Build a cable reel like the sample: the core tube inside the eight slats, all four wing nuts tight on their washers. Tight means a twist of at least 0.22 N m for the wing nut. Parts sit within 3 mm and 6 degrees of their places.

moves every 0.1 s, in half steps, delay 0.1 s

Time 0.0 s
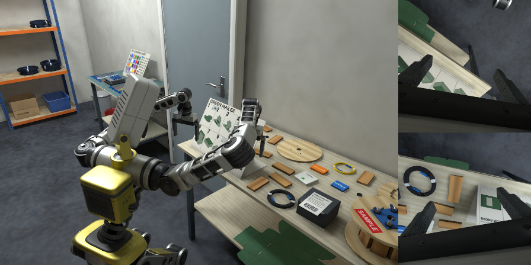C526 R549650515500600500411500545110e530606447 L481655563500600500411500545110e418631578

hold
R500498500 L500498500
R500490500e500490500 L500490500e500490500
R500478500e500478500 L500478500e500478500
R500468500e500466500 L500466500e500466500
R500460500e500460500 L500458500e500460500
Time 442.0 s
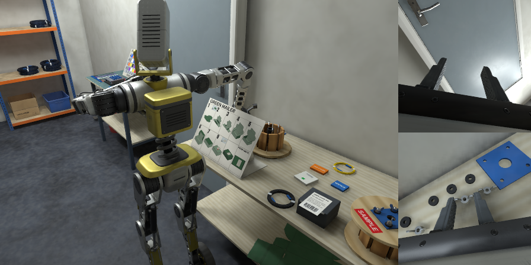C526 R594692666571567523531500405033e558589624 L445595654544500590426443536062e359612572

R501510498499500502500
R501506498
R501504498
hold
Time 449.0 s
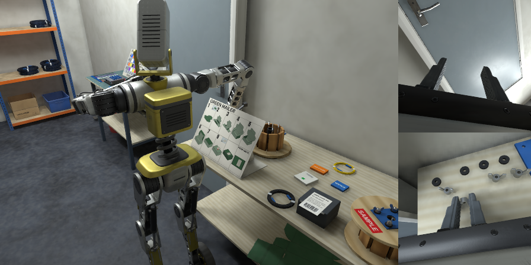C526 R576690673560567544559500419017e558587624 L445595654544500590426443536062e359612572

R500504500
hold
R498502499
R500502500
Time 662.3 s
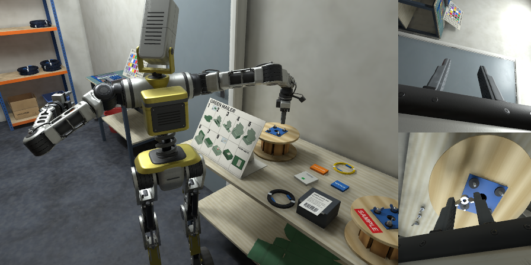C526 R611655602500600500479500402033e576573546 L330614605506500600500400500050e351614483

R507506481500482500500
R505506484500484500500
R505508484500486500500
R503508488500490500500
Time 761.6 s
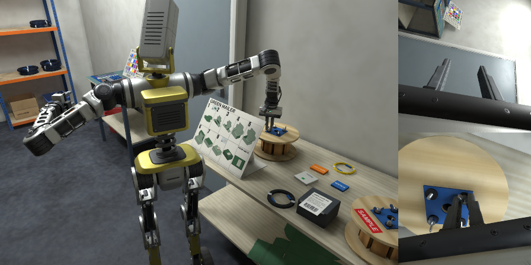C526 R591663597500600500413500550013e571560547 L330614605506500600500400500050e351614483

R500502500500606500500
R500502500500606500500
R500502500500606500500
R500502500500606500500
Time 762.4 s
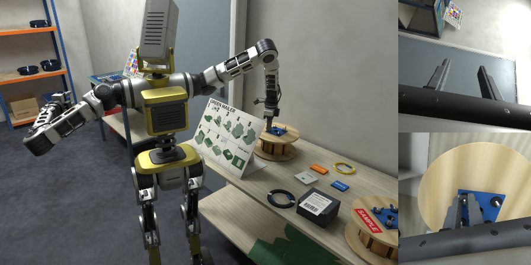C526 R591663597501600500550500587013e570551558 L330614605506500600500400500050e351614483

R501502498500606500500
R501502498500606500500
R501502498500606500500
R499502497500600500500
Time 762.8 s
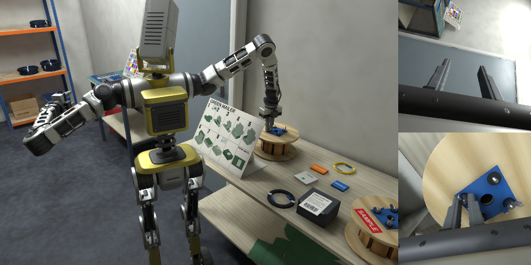C526 R591663597500600500597500526013e569547565 L330614605506500600500400500050e351614483

R499502497499564502500
hold
hold
R499502497498500499530
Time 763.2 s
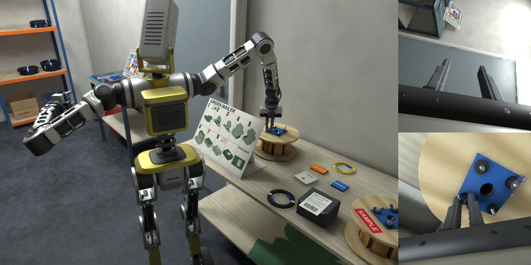C526 R591663597500600500599500488013e568546570 L330614605506500600500400500050e351614483

hold
R500500500500498500500
hold
R500500500500492500500
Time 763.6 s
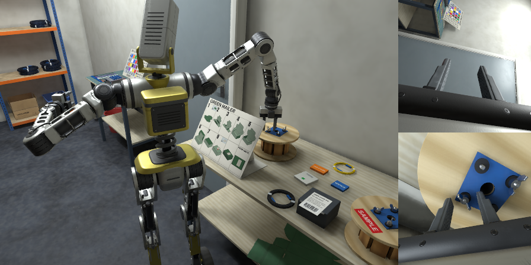C526 R591663596500600500599500488043e567546570 L330614605506500600500400500050e351614483

R500500500500456500500
R500500500500418500500
R502500501500398500500
R500500500500394500500
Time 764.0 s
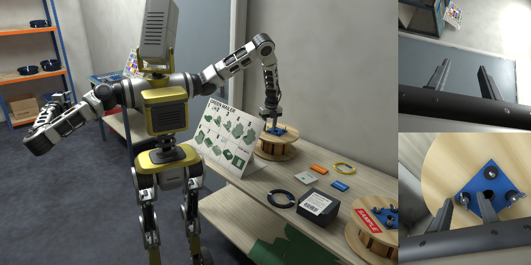C526 R591663596500600500596500528043e568547567 L330614605506500600500400500050e351614483

R500500500500394500500
R500500500500394500500
R502500501500394500500
R502498501500394500500
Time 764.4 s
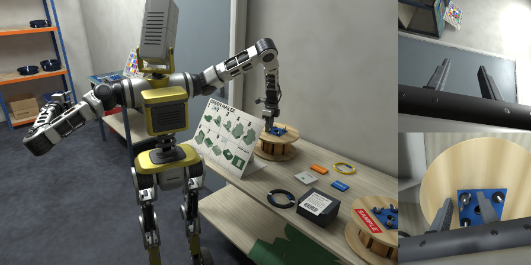C526 R591663597500600500547500588043e570551559 L330614605506500600500400500050e351614483

R500498500500394500500
R500500500500396500500
R500502500500396500500
R500500500500394500500
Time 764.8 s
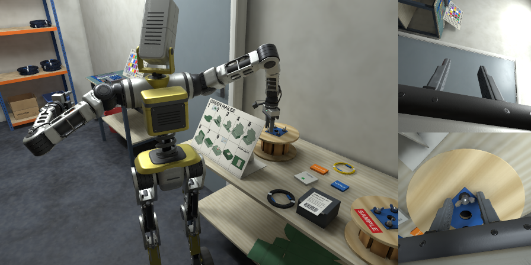C526 R592663597500600500472500596043e571555552 L330614605506500600500400500050e351614483

R500500500500394500500
R500500500500394500500
R500500500500394500500
R500500500500402500500
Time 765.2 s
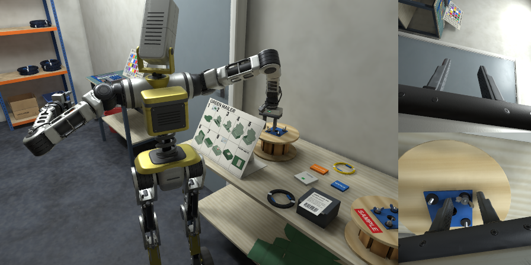C526 R592663597500600501412500548043e571559547 L330614605506500600500400500050e351614483

R500500500498438499500
R498500499500476500500
hold
hold
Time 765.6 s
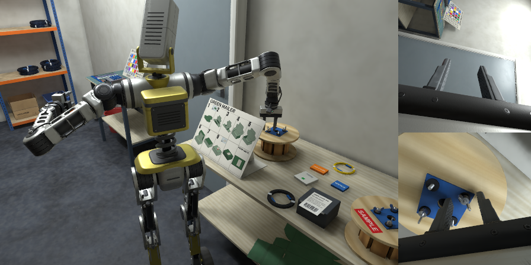C526 R591663597500600501401500511043e572561545 L330614605506500600500400500050e351614483

hold
R502500501500500500460
R502500501498500499460
R500500500500500500470
hold
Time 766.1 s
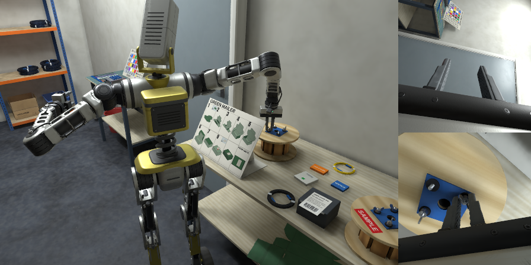C526 R591663597500600500401500512013e572561545 L330614605506500600500400500050e351614483

R500500500500524500500
R500500500500564500500e500494507
R500500500500594500500e500488512
R500500500500602500500e499484516
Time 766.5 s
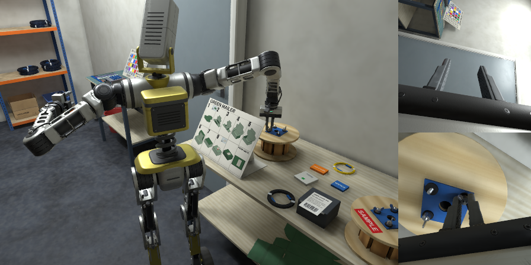C526 R591663597500600501405500532013e572561546 L330614605506500600500400500050e351614483

R500500500500604500500e497482519
R501500498500604500500e497482519
R501500498500604500500e498482522
R501500498500604500500e498480525
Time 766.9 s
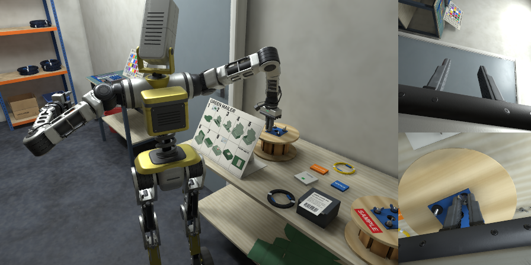C526 R591663597500600501454500589013e571557550 L330614605506500600500400500050e351614483

R503500499498604499500e497482527
R501500498498604499500e496482528
R501500498500582500500e496484524
R501500498500540500500
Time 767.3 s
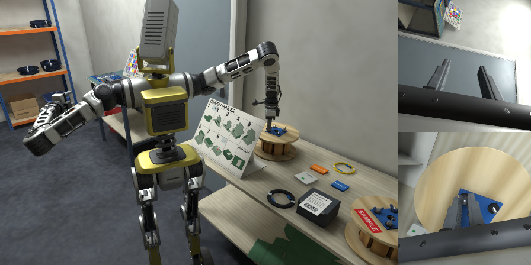C526 R591663597501600500529500596013e570553555 L330614605506500600500400500050e351614483

hold
hold
R501500498500544500500
R501500498500588500500
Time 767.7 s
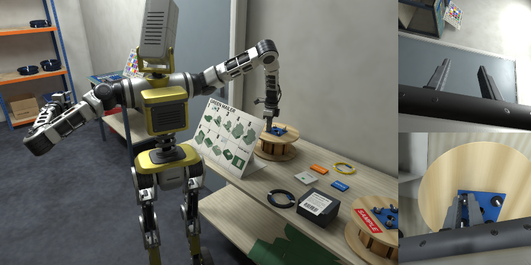C526 R591663597500600500545500589013e570552557 L330614605506500600500400500050e351614483

R501500498500604500500
R501500498497598501500
R501500498497564501500
hold
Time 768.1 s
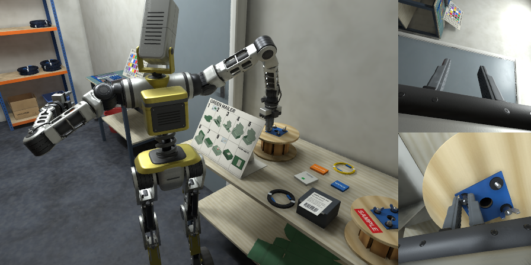C526 R591663597500600500591500542013e569548563 L330614605506500600500400500050e351614483

R499500497500504500500
hold
R499500497500506500500
R499500497500526500500
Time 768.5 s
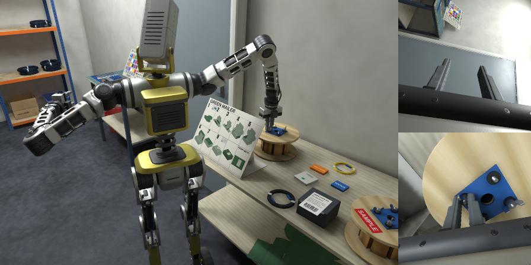C526 R591663597500600500595500531013e569548564 L330614605506500600500400500050e351614483

R499500497500550500500
R499500497498562499500
R499500497498560499500
R499502497500538500500
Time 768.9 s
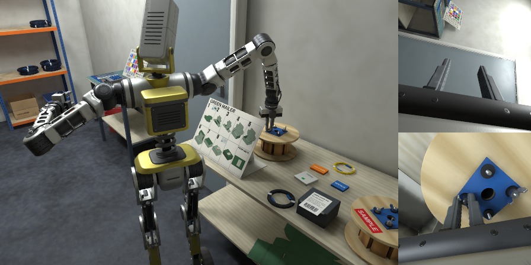C526 R591663597500600500600500501013e568546567 L330614605506500600500400500050e351614483

hold
hold
hold
R499500497497500501530
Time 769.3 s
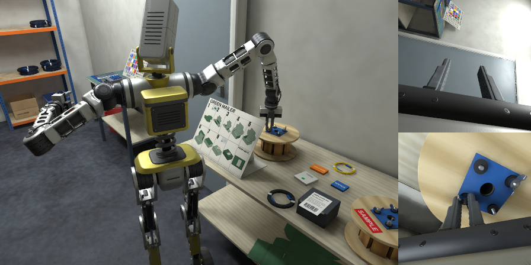C526 R592663597500600500599500485013e568546569 L330614605506500600500400500050e351614483

hold
R500500500500500500500
hold
R500502500500478500500
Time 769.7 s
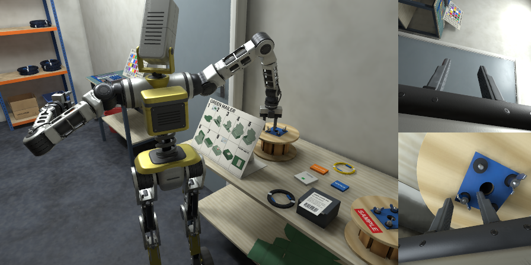C526 R592663597500600500599500485043e568546569 L330614605506500600500400500050e351614483

R500502500500436500500
R500500500500404500500
R500498500500394500500
R500500500500394500500
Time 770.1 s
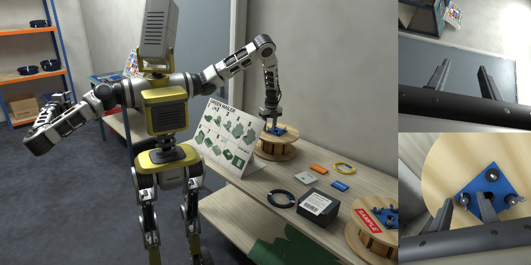C526 R592663597500600500594500535043e569548565 L330614605506500600500400500050e351614483

R500500500500394500500
R500500500500394500500
R500500500500396500500
R500500500500396500500
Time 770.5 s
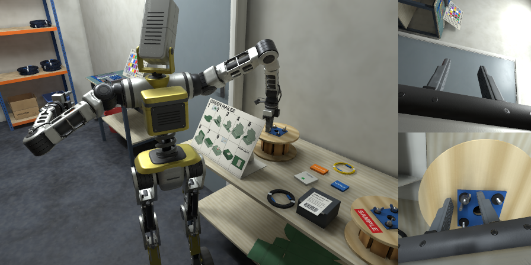C526 R591663597500600500542500591043e570552557 L330614605506500600500400500050e351614483

R500500500500394500500
R500500500498394499500
R500500500498394499500
R500500500500394500500
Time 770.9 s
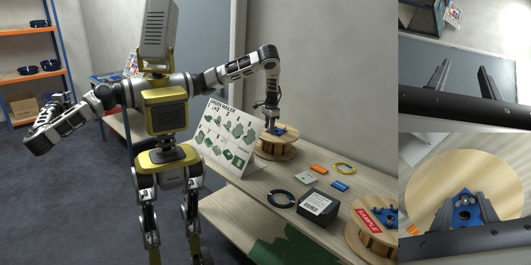C526 R591663597501600500466500594043e571556551 L330614605506500600500400500050e351614483

R500500500500394500500
R500500500500394500500
R500500500500394500500
R500500500500418500500e501518484
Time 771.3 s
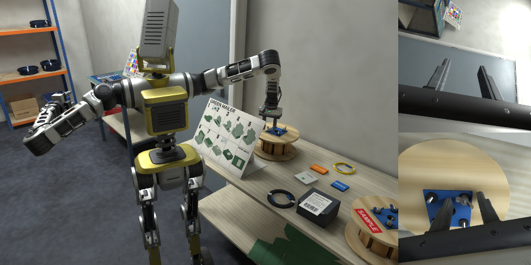C526 R591663597500600501409500542043e572560547 L330614605506500600500400500050e351614483

R500500500500460500500e501512491
hold
hold
R499500502500500500460
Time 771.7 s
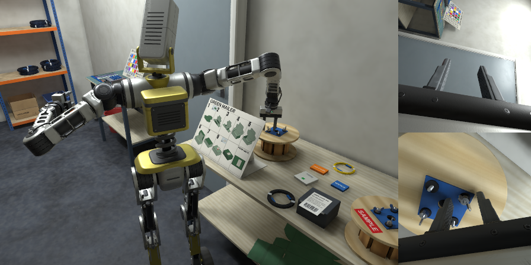C526 R591663597500600501401500515043e572562544 L330614605506500600500400500050e351614483

R499500502500500500460
R500500500500500500474
hold
R500500500500506500500
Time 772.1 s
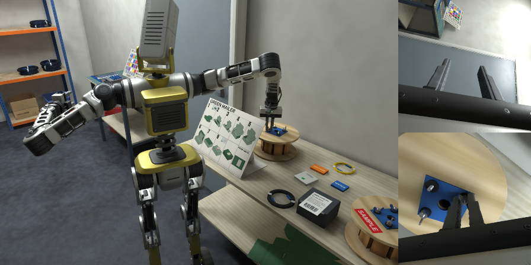C526 R591663597500600501401500515013e572562545 L330614605506500600500400500050e351614483

R500500500500534500500
R500500500500564500500
R500500500500580500500
R500500500500578500500
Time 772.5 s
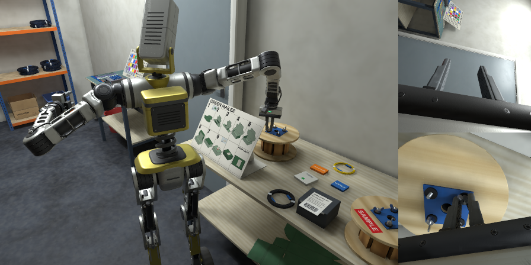C526 R591663597500600501411500545013e572561546 L330614605506500600500400500050e351614483

R500500500500550500500
R500500500500520500500
hold
hold
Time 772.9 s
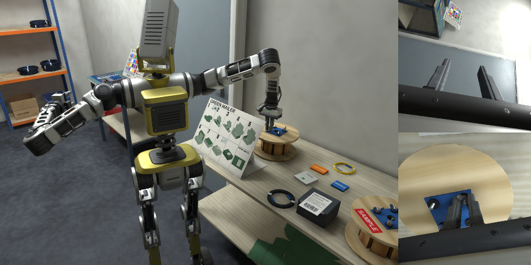C526 R591663597500600501428500569013e571559548 L330614605506500600500400500050e351614483

R500500500500532500500
R500500500500564500500
R500500500500578500500
R500500500500572500500e500492512
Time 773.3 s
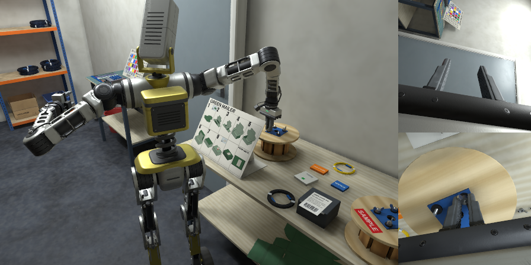C526 R591663597501600500451500587013e571557549 L330614605506500600500400500050e351614483

R500500500500546500500
hold
R500500500500506500500
hold
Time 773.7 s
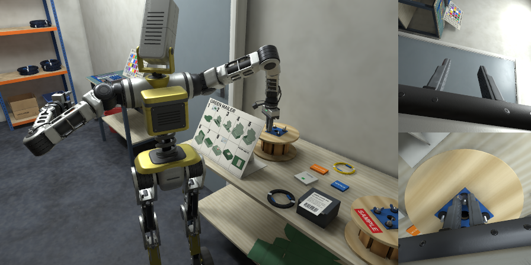C526 R591663597501600500475500597014e571556551 L330614605506500600500400500050e351614483

hold
R500500500500544500500
R500500500500578500500
R500500500500560500500
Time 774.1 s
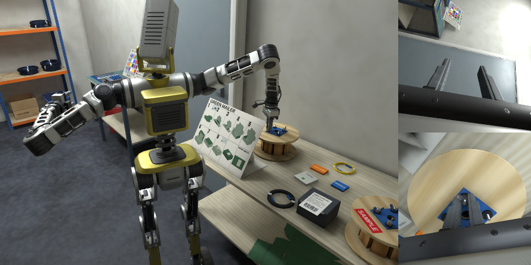C526 R591663597501600500496500600014e571556552 L330614605506500600500400500050e351614483

R500500500500526500500
hold
hold
R500500500500502500527
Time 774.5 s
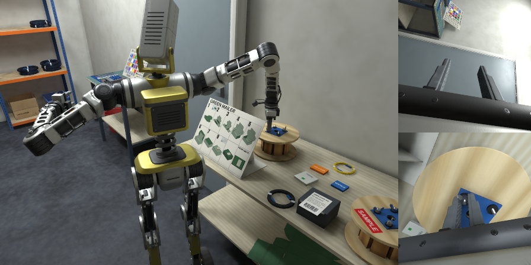C526 R591663597501600500514500599014e571554554 L330614605506500600500400500050e351614483

hold
hold
hold
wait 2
R500494500
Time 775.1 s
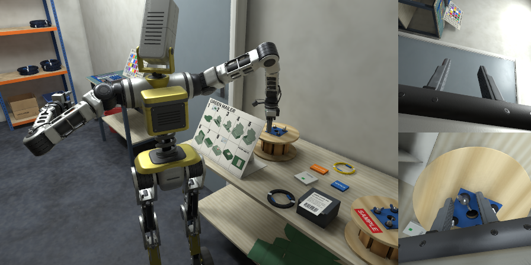C526 R591663597501600500515500599041e571554554 L330614605506500600500400500050e351614483

R500486500
R500478507
R501472517
R503472533499498502500
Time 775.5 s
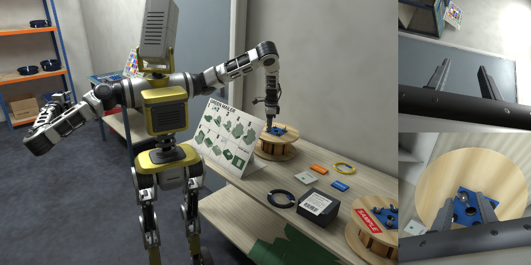C526 R591660598501600500515500599041e570553553 L330614605506500600500400500050e351614483

R503476547500496500500
R504486564500492500500
R503496576500486500500
R503504580500482500500
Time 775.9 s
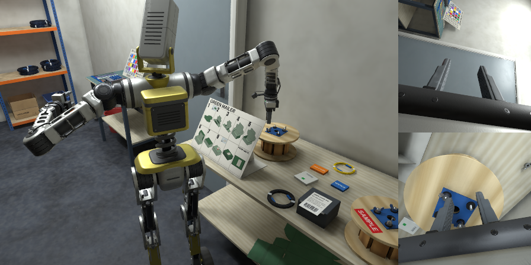C526 R592656609501600500510500599041e571553557 L330614605506500600500400500050e351614483

R504508579500478500500
R503512580500476500500
R501514584500476500500
R500514581500476500500
